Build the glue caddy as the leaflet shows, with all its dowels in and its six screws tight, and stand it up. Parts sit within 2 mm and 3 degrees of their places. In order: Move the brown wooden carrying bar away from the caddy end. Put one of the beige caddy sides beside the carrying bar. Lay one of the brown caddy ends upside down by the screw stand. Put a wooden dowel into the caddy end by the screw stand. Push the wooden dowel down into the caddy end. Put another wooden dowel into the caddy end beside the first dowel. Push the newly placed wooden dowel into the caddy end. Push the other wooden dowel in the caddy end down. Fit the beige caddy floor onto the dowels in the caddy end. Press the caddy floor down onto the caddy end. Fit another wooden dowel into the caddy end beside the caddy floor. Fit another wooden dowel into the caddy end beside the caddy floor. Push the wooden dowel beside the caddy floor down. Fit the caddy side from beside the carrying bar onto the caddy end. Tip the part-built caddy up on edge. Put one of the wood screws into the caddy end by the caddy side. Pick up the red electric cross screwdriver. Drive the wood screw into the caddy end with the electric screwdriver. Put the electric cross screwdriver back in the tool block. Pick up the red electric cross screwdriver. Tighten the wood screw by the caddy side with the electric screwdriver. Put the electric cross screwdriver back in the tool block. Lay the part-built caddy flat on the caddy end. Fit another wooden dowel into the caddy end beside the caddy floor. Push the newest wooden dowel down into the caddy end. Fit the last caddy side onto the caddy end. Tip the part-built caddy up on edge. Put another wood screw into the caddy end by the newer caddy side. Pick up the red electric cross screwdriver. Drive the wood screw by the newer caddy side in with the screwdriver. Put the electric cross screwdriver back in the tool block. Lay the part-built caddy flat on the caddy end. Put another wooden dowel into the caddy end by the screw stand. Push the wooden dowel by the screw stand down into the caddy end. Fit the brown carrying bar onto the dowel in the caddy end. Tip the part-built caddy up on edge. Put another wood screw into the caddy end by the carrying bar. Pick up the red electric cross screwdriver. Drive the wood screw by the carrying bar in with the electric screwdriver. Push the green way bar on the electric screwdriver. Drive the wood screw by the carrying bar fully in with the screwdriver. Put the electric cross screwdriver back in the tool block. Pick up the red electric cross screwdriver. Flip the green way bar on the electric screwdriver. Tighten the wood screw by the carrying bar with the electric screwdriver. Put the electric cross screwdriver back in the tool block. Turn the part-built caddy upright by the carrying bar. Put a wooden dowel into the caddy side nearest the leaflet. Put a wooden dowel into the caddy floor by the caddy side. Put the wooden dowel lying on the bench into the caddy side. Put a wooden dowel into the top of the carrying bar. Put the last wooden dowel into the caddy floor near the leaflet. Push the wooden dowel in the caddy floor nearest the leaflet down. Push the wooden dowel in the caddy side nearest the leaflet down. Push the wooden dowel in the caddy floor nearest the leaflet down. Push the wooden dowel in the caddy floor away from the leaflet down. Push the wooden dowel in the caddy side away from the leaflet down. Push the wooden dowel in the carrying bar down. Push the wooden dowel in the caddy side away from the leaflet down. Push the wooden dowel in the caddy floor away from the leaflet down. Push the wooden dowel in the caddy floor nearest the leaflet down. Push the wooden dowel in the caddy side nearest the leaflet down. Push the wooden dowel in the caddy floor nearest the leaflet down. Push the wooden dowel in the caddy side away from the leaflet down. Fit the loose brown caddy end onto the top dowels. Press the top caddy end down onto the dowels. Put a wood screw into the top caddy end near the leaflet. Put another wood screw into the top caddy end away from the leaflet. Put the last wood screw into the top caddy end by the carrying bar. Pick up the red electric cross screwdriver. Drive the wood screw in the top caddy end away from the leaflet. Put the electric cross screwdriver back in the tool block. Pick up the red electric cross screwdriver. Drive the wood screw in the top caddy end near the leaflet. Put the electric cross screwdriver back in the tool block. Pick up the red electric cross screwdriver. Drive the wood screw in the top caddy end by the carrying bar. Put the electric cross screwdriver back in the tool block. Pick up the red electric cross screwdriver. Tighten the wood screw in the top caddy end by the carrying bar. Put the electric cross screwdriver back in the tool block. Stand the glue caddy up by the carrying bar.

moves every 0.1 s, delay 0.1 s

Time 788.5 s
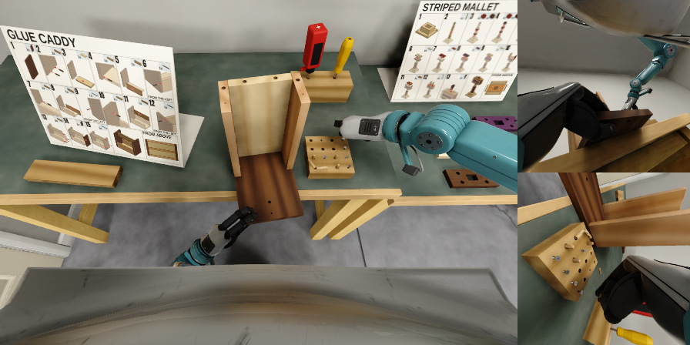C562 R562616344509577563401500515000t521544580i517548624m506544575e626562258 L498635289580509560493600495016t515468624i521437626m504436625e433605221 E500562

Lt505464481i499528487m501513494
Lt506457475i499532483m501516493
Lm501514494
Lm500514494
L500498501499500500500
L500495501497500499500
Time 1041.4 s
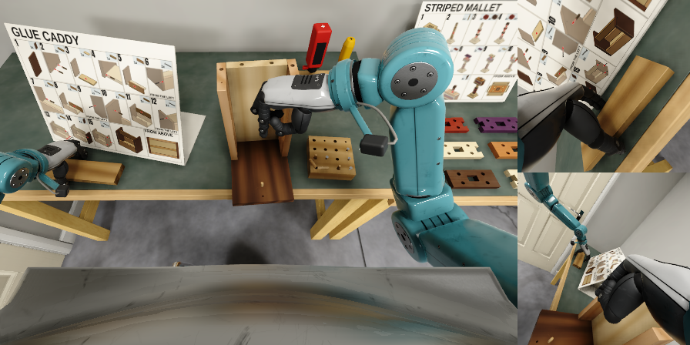C562 R506576310466594503412467534000t521544580i518548624m506544575e577593272 L375632323466594503491500400081t515501625i521405625m504404625e380573227 E500562

hold
hold
L500501499500500500500t500497500i500504500m500503500
Lt500494500i500506500m500505500
L500501500m500505500
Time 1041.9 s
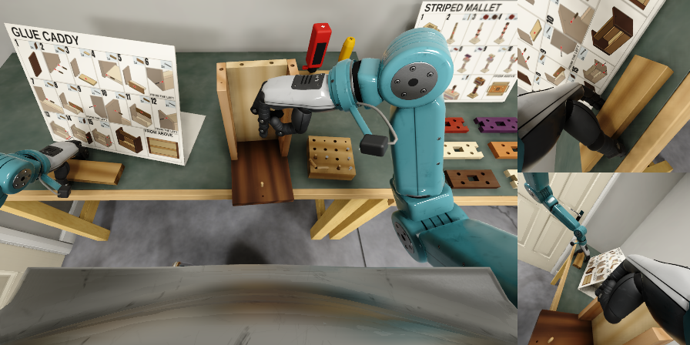C562 R506576311466594503412467534000t521544580i518548624m506544575e577593272 L375633323466594503490500400081t515501624i521405625m504405625e381573227 E500562

Lt500495500i501506500m500505500
Lt500495500i501507500m500505500
Lt500495500m500505500
Lt500495500i500507501m500505500
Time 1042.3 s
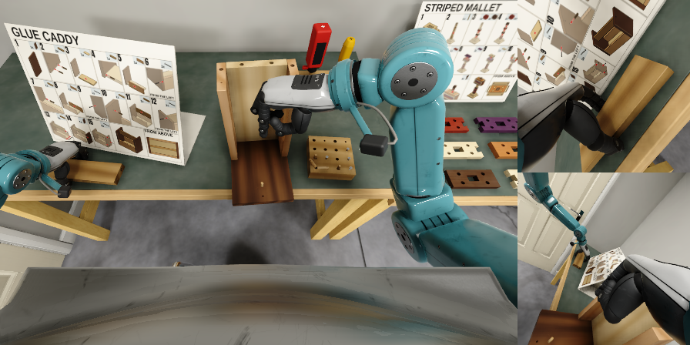C562 R506576311466594503412467534000t521544580i518548624m506544575e577593272 L375633323466594504490500400070t515495624i521410625m504411625e381573227 E500562

Lt500495500i500507501m500505500
Lt500496500m500505500
Lt500501500m500505500
Lt500501500m499500500
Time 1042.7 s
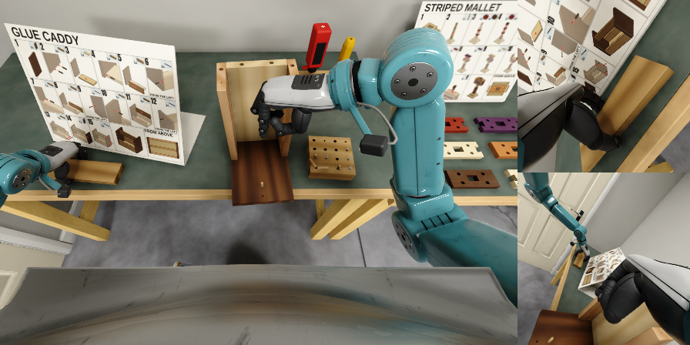C562 R506576311466594503412467534000t521544580i518548624m506544575e577593272 L375633323466594504490501400060t515492624i521416626m504417625e381573227 E500562

Li500504500m500499500
Lm500499500
hold
Li501504500
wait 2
R500498500 L499500499i500505500
R500492500e512487502 L499494499e500493500
R500484500e520474503 L499486500t500499500i500500499e501485500
R501478500e521466503 L500477500t501480498i500510499m500507499e500479500
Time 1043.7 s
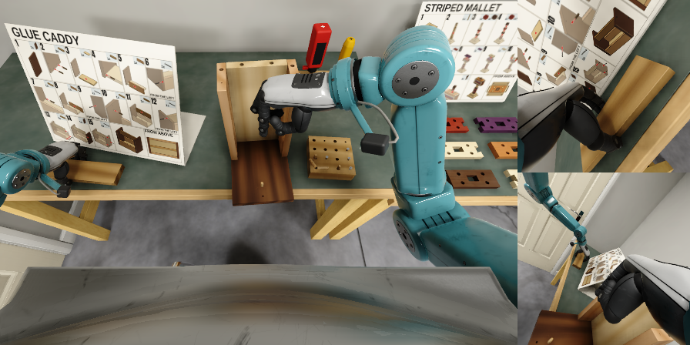C562 R507575311466594503412467533000t521544580i518548624m506544575e579592273 L376633323466594503491500400059t515492624i521419626m504417625e382574227 E500562

R500474499e518465505 L501472500t503461491i499523495m500514497e499477499
R500475500e515467504 L500473501t504450482i499532491m500519495e499478499
R500478500e511471501 L500478501t504461482i499528490m500519495e500480499
R500481500e509473498 L500481500t498519508i501490505m500497503e501481499
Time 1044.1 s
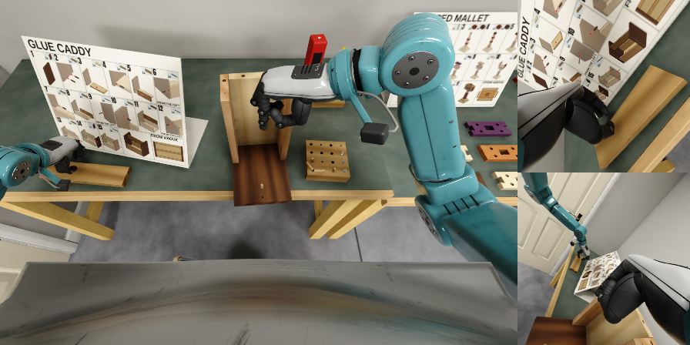C562 R506576313466594503412467534000t521544580i518548624m506544575e586589276 L375634326466594503490500401005t518456617i520442621m504431622e380576230 E500562

R500479500e509472499 L500480500t498519510i502493505m500496505e501480499
R500479501e509472499 L500480500t498515508i502495503m500498503e501480499
R500480501e509471499 L500480500t499501502i501503501m500504501e501480499
R500482500e510471498 L500482500t500496501i500505500m500505500e502481499
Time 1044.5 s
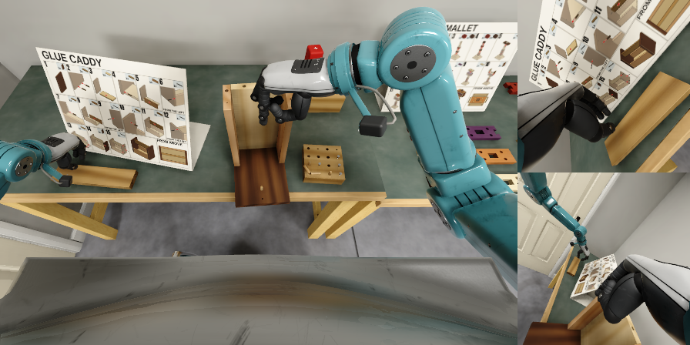C562 R503577317466594503412467534000t521544580i518548624m506544575e587587280 L372635330466594503490500401018t515467624i521436625m504433625e378577233 E500562

R500487500e511474496 L500487500t500495500i500505500m500505500e503484500
Re509483498 L500494500t500495500i500506500m500505500
Lt500495500i500505500m500505500
Lt500496500i500506500m500505500
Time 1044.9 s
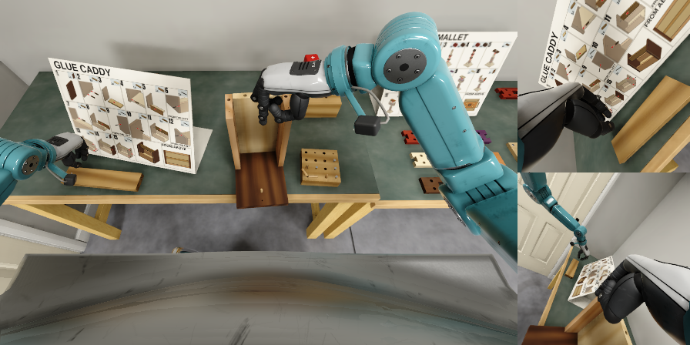C562 R502580319466594503412467534000t521544580i518548624m506544575e590584282 L371638331466594503491500400005t515462624i521443626m504440625e378579235 E500562

Lt500496500i500506500m500505500
Lt500497500m500505500
Lt500503500i500498499m500501500
L500500500500500499500t500509500i500489501m500493500
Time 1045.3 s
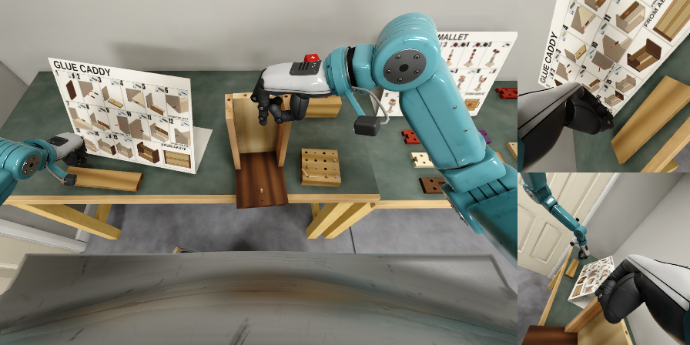C562 R502580319466594503412467534000t521544580i518548624m506544575e590584282 L371638331466594503491500400000t515459625i521448626m504446625e378579235 E500562

L499501500500500498500t500503500i500496500m500499500
L499504500500500496500t500504500i500496500m500496500
L499506500499500494500t500501500i500501499m500499500
L499508500499500493500t500507500i500494499m500493500
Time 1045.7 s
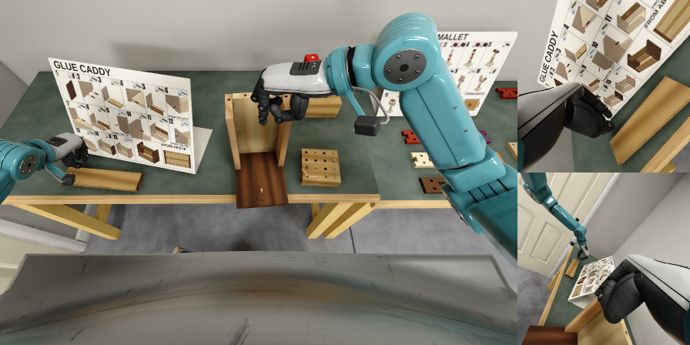C562 R502580319466594503412467534000t521544580i518548624m506544575e590584282 L371639331469595503491500400007t515464625i521442626m504443626e378579235 E500562

L499509500499500492500t500501500i500499500m500499500
L499511500500500492500t500505500i500495500m500495500
L499513500500500492500t500509500i500491500m500491500
L500513500500500494500t500515500i500486500m500486500
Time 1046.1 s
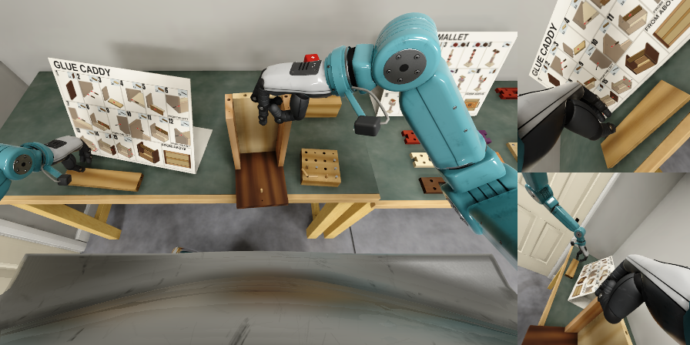C562 R502580319466594503412467534000t521544580i518548624m506544575e590584282 L371643331480598502491500400014t515468625i521439626m504438625e377578237 E500562

L500511501t500517500i500483500m500484500
L500512501500500499500t500518500i500482500m500483500
L500515500499500499500t500518500i500482500m500482500
L500517500499500498500t500516500i500485500m500485500
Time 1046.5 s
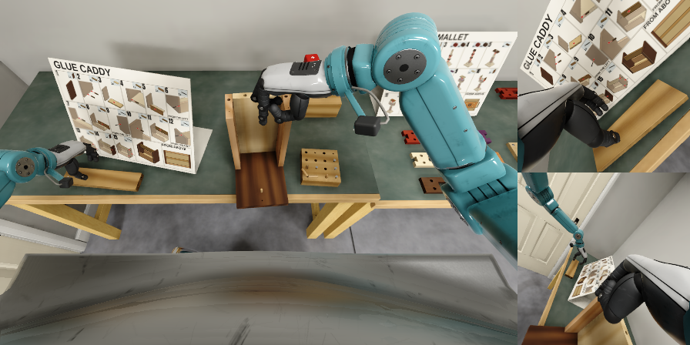C562 R502580319466594503412467534000t521544580i518548624m506544575e590584282 L371649331486599501490500400058t515489625i521416626m504416626e379580239 E500562

L500516501500500498500t500510499
L499516500500500498500
L499516499i500500499m500499500
L500516499500500499500t500497501i500502500m500502500
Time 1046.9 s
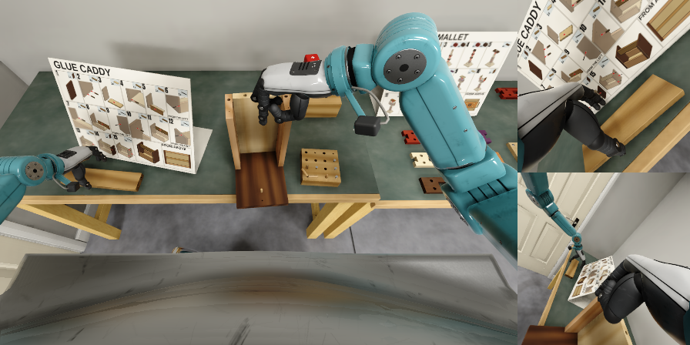C562 R502580319466594503412467534000t521544580i518548624m506544575e590584282 L371656331489599501491500400082t515502624i521404626m504405626e381583241 E500562

L500516499t500499500i500501500m500501500
L500514500t500496500i500502500
L500512500t501492501i500505501m500502500
L500509500t500499500i500501500m500501500
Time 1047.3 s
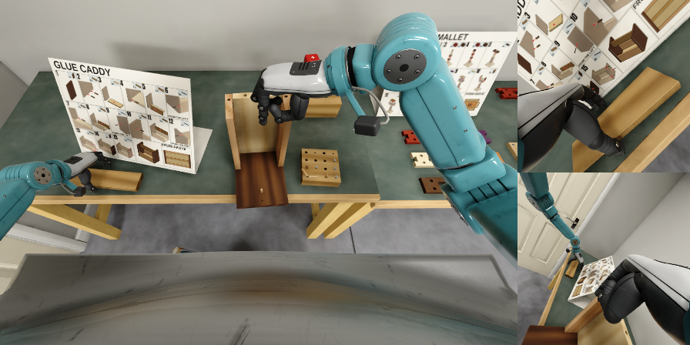C562 R502580319466594503412467534000t521544580i518548624m506544575e590584282 L371663331489599501490500400077t515499625i521407626m504406626e384585243 E500562

L499505500t500503500i500498500
L499503499m500499500
hold
Li500497499
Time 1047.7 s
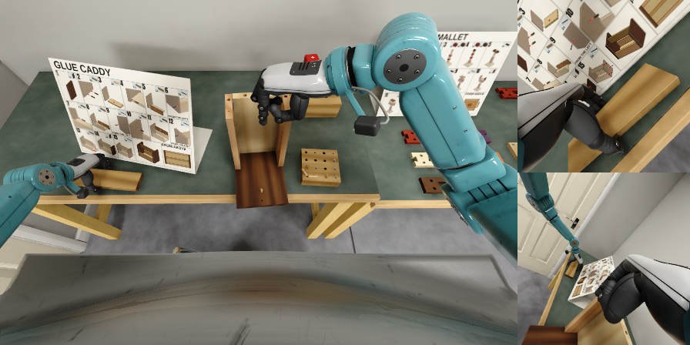C562 R502580319466594503412467534000t521544580i518548624m506544575e590584282 L371664331490599502490501400078t515500625i521408626m504406626e384586243 E500562

hold
Li500500499m500502500
Lt500497499i500506500m500505499
Lm500505500
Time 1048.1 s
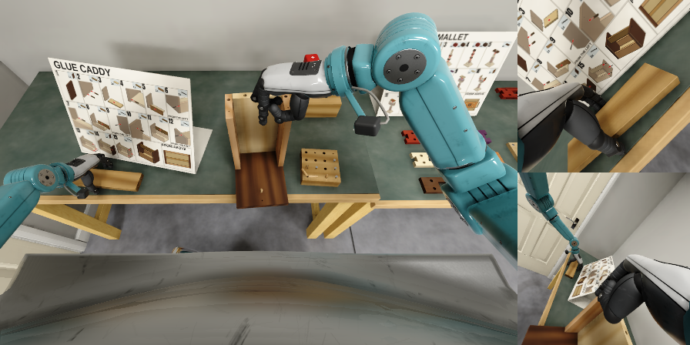C562 R502580319466594503412467534000t521544580i518548624m506544575e590584282 L371664331490599501490500400079t515501625i521406625m504407626e384586244 E500562

Lt500496500i500508501m500505500
Lt500494500i500507500m500505500
Lt500494500i500507500m500505500
Li500506500m500505500
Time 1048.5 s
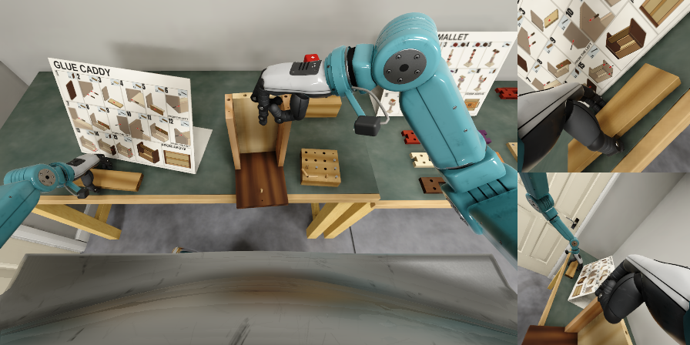C562 R502580319466594503412467534000t521544580i518548624m506544575e590584282 L371664331490599502491501400068t515495624i521412625m504414625e384586243 E500562

Lt500495500i500506500m500505500
L500501499t500494500i500506500m500505500
L500500498t500499500i500506500m500505500
Li500506500m501500500
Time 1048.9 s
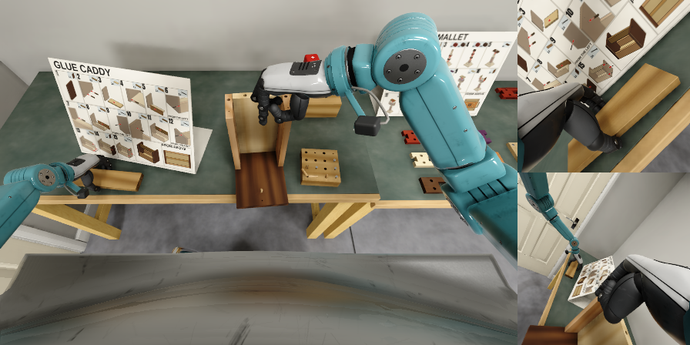C562 R502580319466594503412467534000t521544580i518548624m506544575e590584282 L371664331490599502490501400059t515492624i521416625m504419625e384586243 E500562

Li500505501
Li500505500
Lt501482499i500510499m500506499
Lt503463493i500521496m500513497
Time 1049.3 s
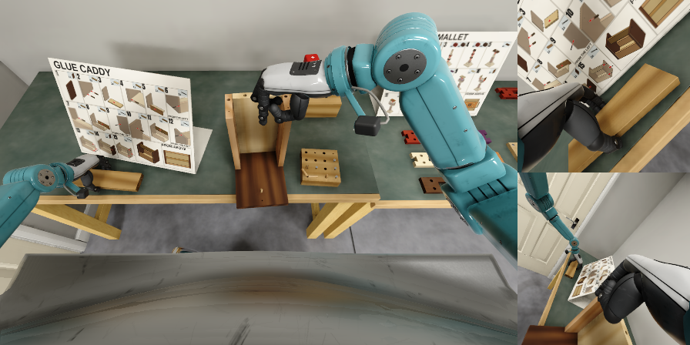C562 R502580319466594503412467534000t521544580i518548624m506544575e590584282 L371664331489599501491500400056t515491624i521420625m505419625e384586243 E500562

Lt505448483i499532491m500518495
Lt504450484
Lt505450483i499534490m500520495
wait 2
L499500500
L499499500
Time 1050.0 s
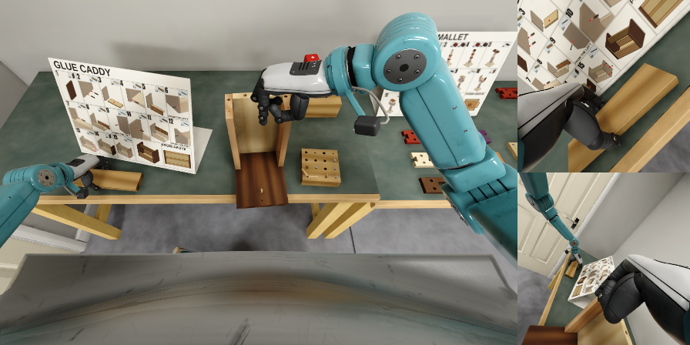C562 R502580319466594503412467534000t521544580i518548624m506544575e590584282 L371664331489599501490500400053t515488624i520420625m505420625e384586243 E500562

L500497500
L500496500
L501494501
L501493500
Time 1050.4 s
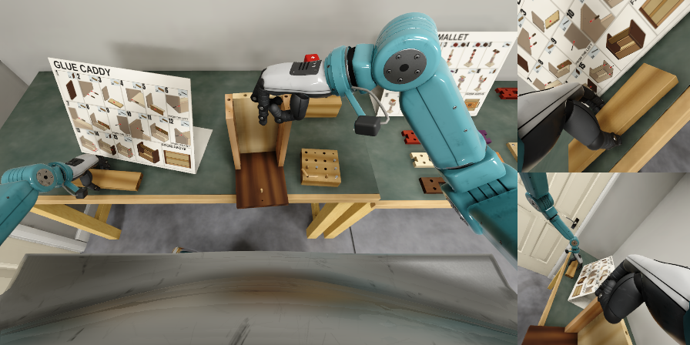C562 R502580319466594503412467534000t521544580i518548624m506544575e590584282 L371663331489599501490500400053t515488625i520421625m505420625e384585242 E500562

L500493500
L499493500t504450482
L499495500
hold
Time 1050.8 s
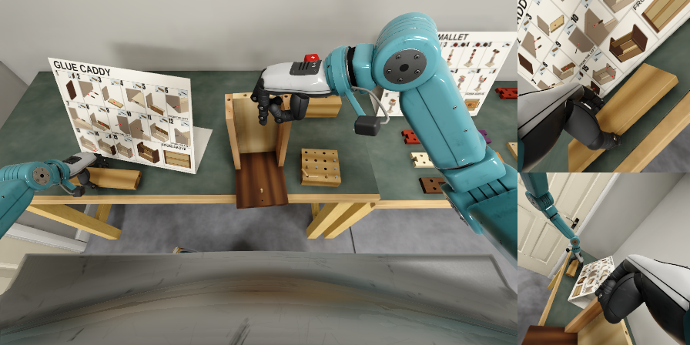C562 R502580319466594503412467534000t521544580i518548624m506544575e590584282 L371660331489599501491500400053t515488624i520420625m505420625e383584242 E500562

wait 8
Lt503450482
hold
hold
hold
